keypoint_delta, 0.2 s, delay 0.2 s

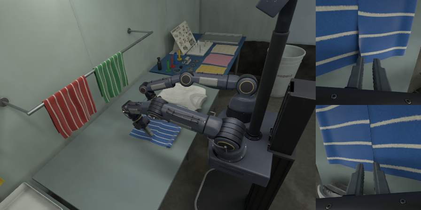R -59 904 1069, 49 83 -27, -72 56 40, 14. L -148 903 861, 49 83 -27, 72 -56 -40, 14. Base. Camera 1772, -7 61 79, 99 11 0

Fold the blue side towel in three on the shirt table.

R485475508471526517466516519 L484475509470527517464517519 B500500500
